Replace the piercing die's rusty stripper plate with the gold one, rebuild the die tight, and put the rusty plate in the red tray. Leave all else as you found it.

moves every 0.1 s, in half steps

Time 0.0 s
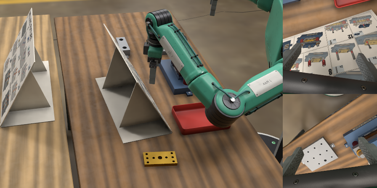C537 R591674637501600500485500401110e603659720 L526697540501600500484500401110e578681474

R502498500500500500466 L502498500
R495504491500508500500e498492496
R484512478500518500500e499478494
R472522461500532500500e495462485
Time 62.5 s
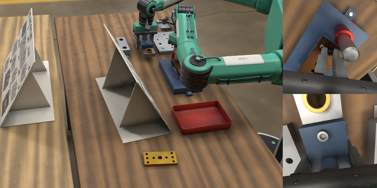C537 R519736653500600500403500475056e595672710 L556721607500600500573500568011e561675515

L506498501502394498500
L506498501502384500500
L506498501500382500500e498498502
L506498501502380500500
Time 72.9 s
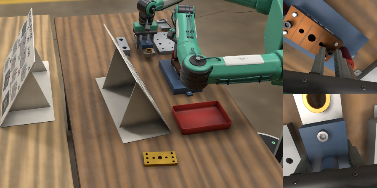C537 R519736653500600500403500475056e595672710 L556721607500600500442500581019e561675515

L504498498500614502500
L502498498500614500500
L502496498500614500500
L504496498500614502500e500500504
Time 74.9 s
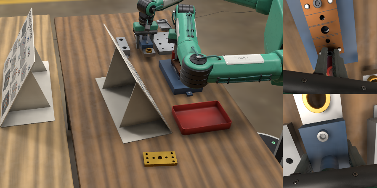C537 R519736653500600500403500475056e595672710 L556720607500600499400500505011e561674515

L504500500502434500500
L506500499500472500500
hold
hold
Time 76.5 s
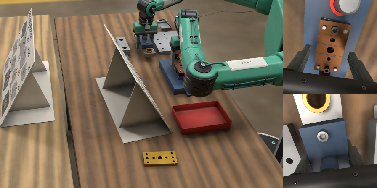C537 R519736653500600500403500475056e595672710 L559722597500600500403500476074e563675505

L504522496
L504512498
hold
hold
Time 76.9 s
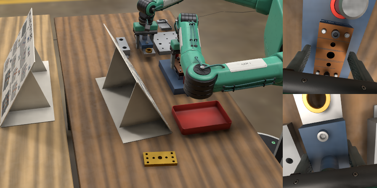C537 R519736653500600500403500475056e595672710 L559725596501600500403500476074e563677504

L502498498500500502460
L502498498500500502460
L504498498500500500460
hold
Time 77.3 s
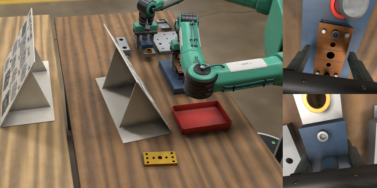C537 R519736653500600500403500475056e595672710 L559725596500600500403500476068e563677504

hold
L502496498502500500460
L504496498502500502490
L504496498500500502490
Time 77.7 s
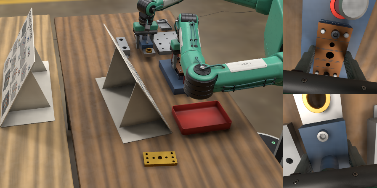C537 R519736653500600500403500475056e595672710 L559725596500600500403500476056e563677504

L504494498500500500490
L504486498
L504474498
L504462500
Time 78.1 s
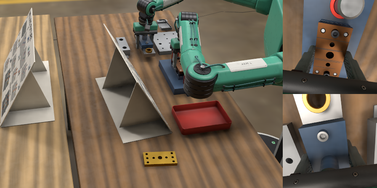C537 R519736653500600500403500475056e595672710 L559723596500600500403500476056e563676504

L504456500
L504444498
L502436496
L502436498
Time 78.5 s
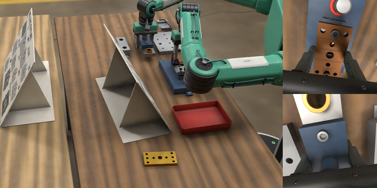C537 R519736653500600500403500475056e595672710 L559712596500600500403500476056e563671505

L504448498
L504466498
hold
L504494498
hold
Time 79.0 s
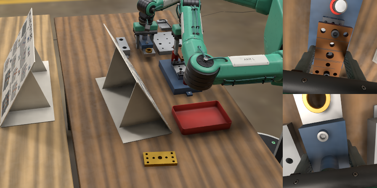C537 R519736653500600500403500475056e595672710 L559707596500600500403500476056e563668505

hold
hold
L483486490
L460480482e503492492
L438472473e506486483
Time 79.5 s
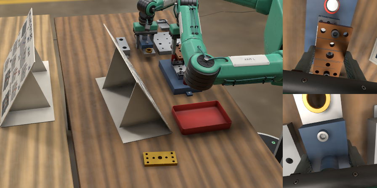C537 R519736653500600500403500475056e595672710 L555706595501600500403501476056e563667504

L431472465
L443476448
L465484432
L493498415
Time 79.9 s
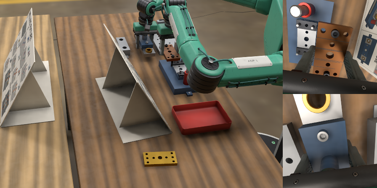C537 R519736653500600500403500475056e595672710 L542702585501600500403501476056e566666497

L516506405
L529512398e546512408
L531512397
L531512395
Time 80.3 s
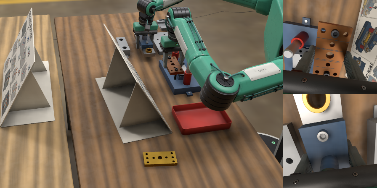C537 R519736653500600500403500475056e595672710 L546706564500600500403500476056e575669478

L531512397
L531512397
L531514397
L531514397e578506428
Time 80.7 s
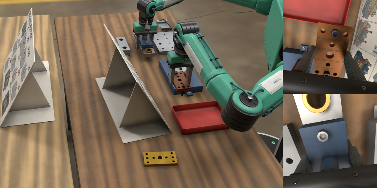C537 R519736653500600500403500475056e595672710 L552710543500600501403500476056e590673460

L531514397e584504430
L531512399e587504435
L531512399e588506443
L531512399e592502449
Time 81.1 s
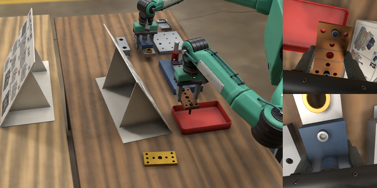C537 R519736653500600500403500475056e595672710 L558714521500600501403500476056e610673445

L531514397
L531512397498500502500
L531512399
L530512403
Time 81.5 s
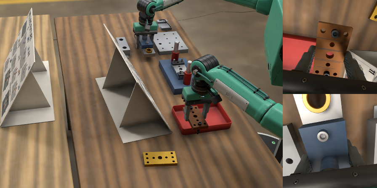C537 R519736653500600500403500475056e595672710 L563718502500600500403500476056e632673436

L528516408
L519526434
L514538463
L507542487
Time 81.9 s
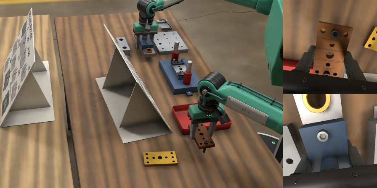C537 R519736653500600500403500475056e594672710 L567725485500600500403500476056e645673433

L504540498
L502534500
L500528500
L500522500
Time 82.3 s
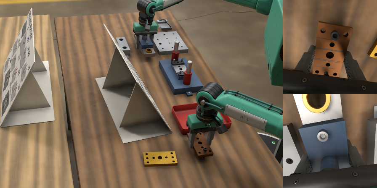C537 R519736653500600500403500475056e594672710 L567734485500600500403500476056e645673433

L500520502500500500500
L502518502
L502516500
L504506500
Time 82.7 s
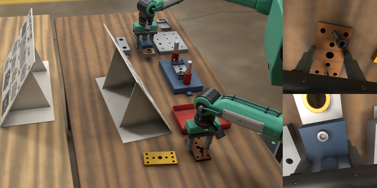C537 R519736653500600500403500475056e594672710 L566740485500600500403500476056e644673433

L504498500
hold
hold
L504500500500500502518
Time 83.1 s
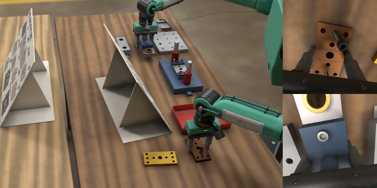C537 R519736653500600500403500475056e594672710 L566740485500600500403500476056e644673433

hold
hold
hold
L504488502
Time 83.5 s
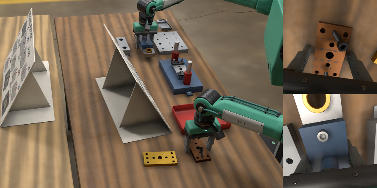C537 R519736653500600500403500475056e594672710 L566740485500600500403500476074e644673433

L504468500
L504442500
L504422500500500500505
L496422498500510500500
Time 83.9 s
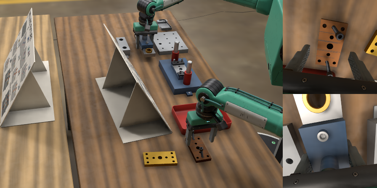C537 R519736653500600500403500475056e594672710 L566727485500600500403500476079e645673433

L481438492500528500500
L467462487498546500497
L457480483498558500500
L452490481500564500500
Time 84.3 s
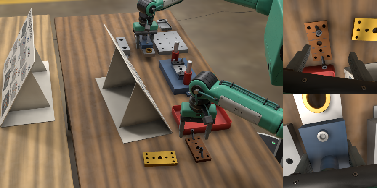C537 R519736653500600500403500475056e594672710 L558721481500600500401500511076e640673434

L452494481500566500500
L452494481500568500500
L452492481500568502500
L450492481500568502500e455500511
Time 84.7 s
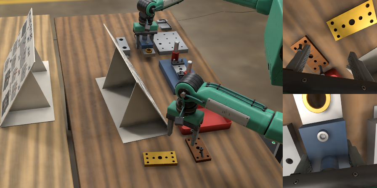C537 R519736653500600500403500475056e594672710 L547720477500600501417500556076e632674436

Re497494494 L450492481498568502500e454496513
L450492481498568502500
L452494481500568502500
L456496481500564502500
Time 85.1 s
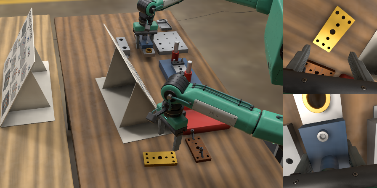C537 R519736653500600500403500475056e594672710 L537720474500600501449500586076e624674439

L461502484498556502500
L473512489498540502500
L488524497
L500524498500504500500
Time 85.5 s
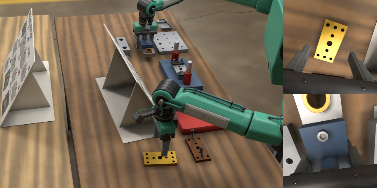C537 R519736653500600500403500475056e594671710 L531724471500600500475500597076e619675441

hold
hold
hold
hold
hold
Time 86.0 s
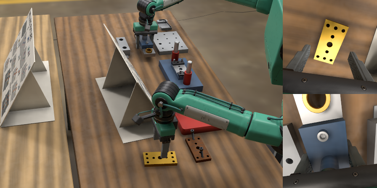C537 R519736653500600500403500475056e594671710 L531725471500600500475500597076e619676441

L506496503
hold
hold
hold
L506514501500508500503
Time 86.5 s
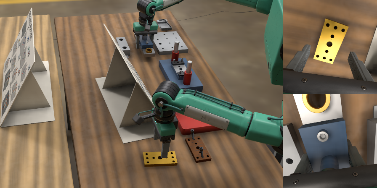C537 R519736653500600500403500475056e594671710 L531725471500600500475500597076e619676441

L508530501500516500500
L508540501500520502495
L508540501500520502500
L506534503
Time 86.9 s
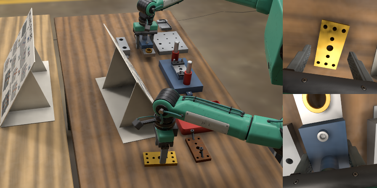C537 R519736653500600500403500475056e594671710 L532733471500600500488500599074e620677440

L504526502500506500500
L504524500
L504522500
L504512500e494498501
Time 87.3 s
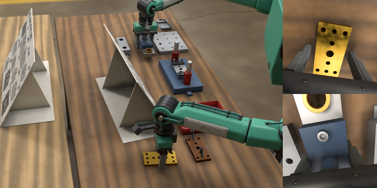C537 R519736653500600500403500475056e594671710 L532739471500600500491500600074e620678440

hold
hold
L504496500500500500460
L504498500500500500460
